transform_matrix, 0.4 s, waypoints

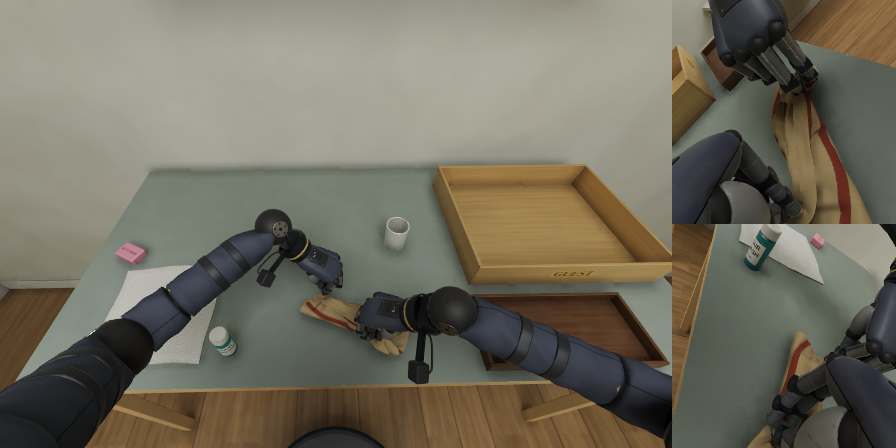R 355 -80 54, 0 0 -100, 44 90 0, 0, tips 16 48 120, 24 54 123, 5 56 124, -10 43 56, -22 41 51. L 466 26 42, 0 0 -100, 22 98 0, 0, tips 7 -48 122, 18 -45 124, 6 -44 74, -10 -41 66, -21 -39 60. Base. Head 0 49. Camera 128 0 673, 66 0 -75, 0 -100 0
right matrix: -0.896 0.444 -0.003 0.355 0.444 0.896 0.000 -0.080 0.003 -0.001 -1.000 0.054; gripper: 0.000; thumb: 0.016 0.048 0.120; index: 0.024 0.054 0.123; middle: 0.005 0.056 0.124; ring: -0.010 0.043 0.056; little: -0.022 0.041 0.051
left matrix: -0.976 0.220 -0.001 0.466 0.220 0.976 -0.003 0.026 0.000 -0.003 -1.000 0.042; gripper: 0.000; thumb: 0.007 -0.048 0.122; index: 0.018 -0.045 0.124; middle: 0.006 -0.044 0.074; ring: -0.010 -0.041 0.066; little: -0.021 -0.039 0.060
base: 0.000 0.000 0.000
head: -0.001 0.850

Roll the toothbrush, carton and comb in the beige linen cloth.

right matrix: -0.896 0.444 -0.003 0.355 0.444 0.896 0.001 -0.081 0.003 -0.001 -1.000 0.057; thumb: 0.017 0.060 0.114; index: 0.022 0.047 0.120; middle: 0.005 0.048 0.120; ring: -0.011 0.043 0.056; little: -0.021 0.041 0.051
left matrix: -0.976 0.220 -0.001 0.467 0.220 0.976 -0.003 0.026 0.000 -0.003 -1.000 0.045; thumb: 0.015 -0.043 0.125; index: 0.017 -0.050 0.126
